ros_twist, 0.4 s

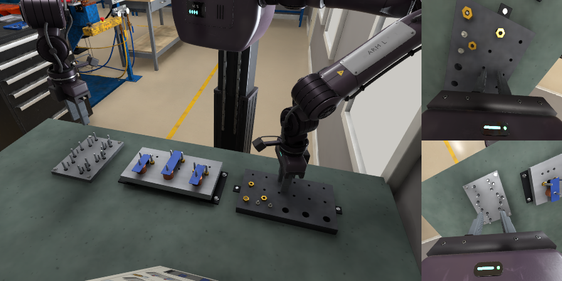R 453 -251 160, 0 0 -100, 7 100 0, 38. L 297 332 41, 0 0 -100, -86 -50 0, 24. Base. Camera 824 395 571, -69 -38 -61, -49 87 0

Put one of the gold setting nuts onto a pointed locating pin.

right_twist: {linear: {x: 0.000, y: 0.000, z: 0.000}, angular: {x: 0.00, y: 0.00, z: 0.00}}
right_gripper: {position: 0.038}
left_twist: {linear: {x: 0.014, y: -0.030, z: 0.045}, angular: {x: 0.00, y: 0.00, z: 0.23}}
left_gripper: {position: 0.024}
cmd_vel: {linear: {x: 0.000, y: 0.000}, angular: {z: 0.000}}
